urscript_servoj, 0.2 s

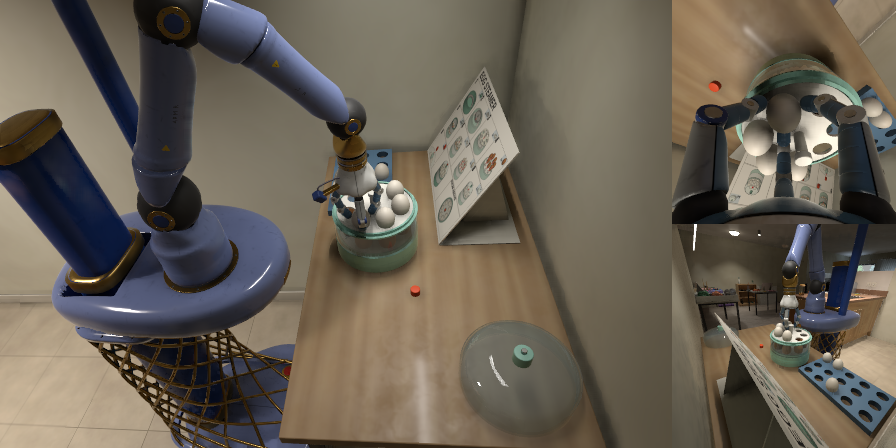R joints -8 17 18 127 -4 36 -75, 383 156 152, 0 5 -100, -24 97 5, 46, tips 0 -31 147, 27 15 147, -27 15 147. Torso joints 565. Base. Camera 518 -543 780, -20 72 -67, 98 15 -13
servoj([-0.1327, 0.2928, 0.3168, 2.2143, -0.0751, 0.6240, -1.3137])
rq_move(173)
set_thumb([0.000, -0.031, 0.147])
set_index([0.027, 0.015, 0.147])
set_middle([-0.027, 0.015, 0.147])
set_torso([0.565])
set_base([0.000, 0.000, 0.0000])

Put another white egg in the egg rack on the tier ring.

servoj([-0.1280, 0.2743, 0.3223, 2.2103, -0.0662, 0.6457, -1.3195])
set_index([0.026, 0.015, 0.147])
set_middle([-0.027, 0.016, 0.147])
